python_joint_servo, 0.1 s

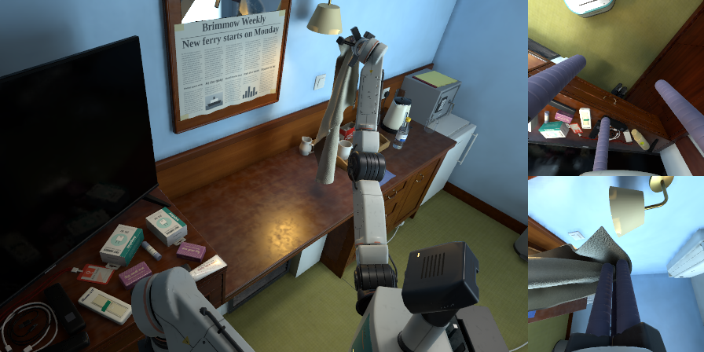R joints 168 60 108 27 -25 77 -149, 157 -1034 783, 11 -98 -16, 60 -7 80, 9. L joints 152 22 51 71 10 -129 82, 574 147 481, 0 0 -100, 0 100 0, 116. Torso joints 650. Camera 453 425 1205, 0 -78 -62, -99 -7 9
right.servo_j([2.924, 1.051, 1.887, 0.467, -0.434, 1.337, -2.597])
right.gripper.move(0.009)
left.servo_j([2.647, 0.377, 0.896, 1.247, 0.177, -2.245, 1.431])
left.gripper.move(0.116)
torso.move(0.650)

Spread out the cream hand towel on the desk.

right.servo_j([2.924, 1.052, 1.887, 0.469, -0.434, 1.337, -2.597])
right.gripper.move(0.005)
